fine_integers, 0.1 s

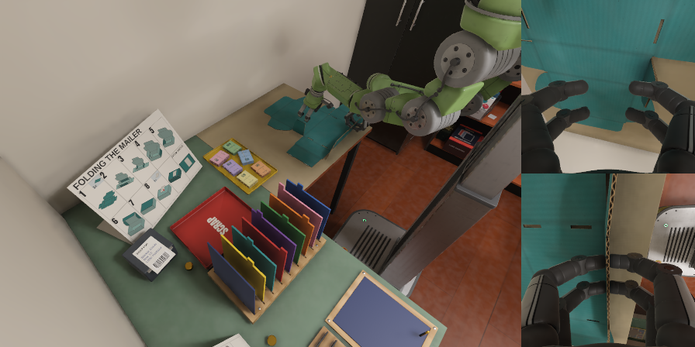R 389 -154 819, 17 1 -98, -98 1 -17, 0, tips 18 -7 130, 18 6 131, -18 6 131, -18 -8 131. L 581 -42 870, 23 -17 -96, -1 98 -18, 44, tips 19 30 131, 18 -30 130, -18 -30 130, -18 30 131. Base. Camera 61 930 1680, 42 -50 -76, -76 -64 0
38886,-15428,81863,-21161,21353,-1747,0,1816,-745,12996,1842,627,13072,-1842,583,13054,-1842,-839,13084,58091,-4230,86994,-509,28958,-2537,4398,1879,3013,13068,1842,-2985,13050,-1842,-3014,13042,-1842,2993,13065,0,0,0

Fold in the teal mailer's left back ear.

38961,-15465,81867,-21273,21317,-1801,0,1830,573,11945,1842,-1677,11175,-1842,-1640,11183,-1842,1714,11028,58101,-4100,87144,-504,29022,-2497,4546,1878,3014,13068,1842,-3074,13102,-1842,-3036,13030,-1842,3021,13073,17,-1,0
